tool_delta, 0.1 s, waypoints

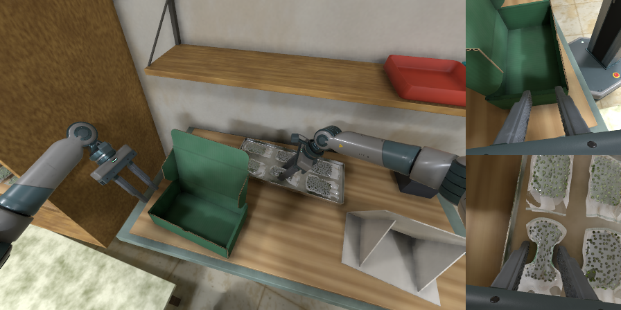R 212 682 550, -39 91 16, 37 0 93, 48. L -280 587 385, 59 76 -25, -40 1 -92, 40. Base. Head 0 46. Camera 1538, 0 72 69, 100 0 0

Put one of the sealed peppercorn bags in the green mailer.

R506495479500500500518 L500500500500500499500 B499500500 E500496
